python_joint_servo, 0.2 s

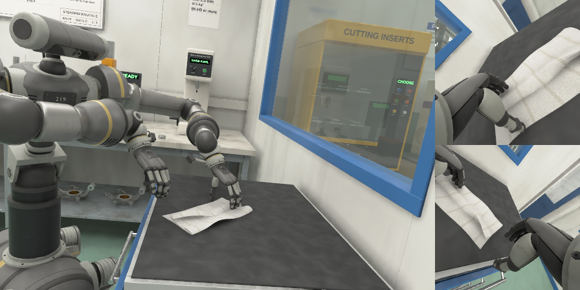R joints 106 5 -96 114 -136 97 -77, 521 127 82, 8 0 -100, 99 8 8, 48, tips 13 9 105, 18 70 105, 3 70 105, -10 70 102, -23 72 92. L joints 77 82 -74 119 45 -48 53, 583 347 20, 7 0 -100, -100 1 -7, 72, tips 13 3 105, 18 -81 105, 3 -82 105, -11 -82 102, -23 -82 89. Torso joints 191. Camera 1139 -380 383, -63 75 -20, 75 65 12
right.servo_j([1.856, 0.085, -1.669, 1.986, -2.377, 1.689, -1.337])
right.gripper.move(0.048)
right.move_thumb(0.013, 0.009, 0.105)
right.move_index(0.018, 0.070, 0.105)
right.move_middle(0.003, 0.070, 0.105)
right.move_ring(-0.010, 0.070, 0.102)
right.move_little(-0.023, 0.072, 0.092)
left.servo_j([1.339, 1.424, -1.291, 2.069, 0.793, -0.833, 0.925])
left.gripper.move(0.072)
left.move_thumb(0.013, 0.003, 0.105)
left.move_index(0.018, -0.081, 0.105)
left.move_middle(0.003, -0.082, 0.105)
left.move_ring(-0.011, -0.082, 0.102)
left.move_little(-0.023, -0.082, 0.089)
torso.move(0.191)

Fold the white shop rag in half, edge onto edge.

right.servo_j([1.856, 0.086, -1.669, 1.986, -2.377, 1.688, -1.338])
right.gripper.move(0.049)
right.move_ring(-0.010, 0.071, 0.102)
right.move_little(-0.023, 0.072, 0.091)
left.servo_j([1.333, 1.422, -1.294, 2.066, 0.784, -0.827, 0.931])
left.gripper.move(0.073)
left.move_index(0.018, -0.082, 0.105)
